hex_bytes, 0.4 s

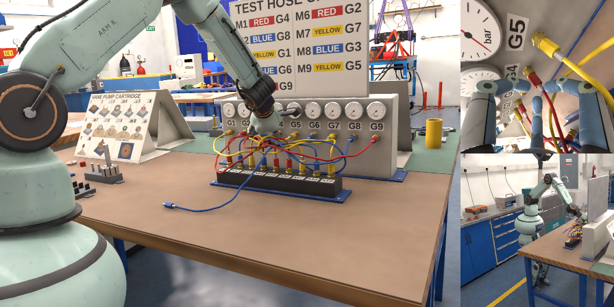R 108 249 1141, 19 64 74, -53 70 -48, 24, tips 0 -20 134, 17 11 133, -16 9 132. Base. Camera 1179, -2 25 97, 100 9 0

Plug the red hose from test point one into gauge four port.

6DF78545575B736652D9B8008008007EE7F67FD800800800800800800
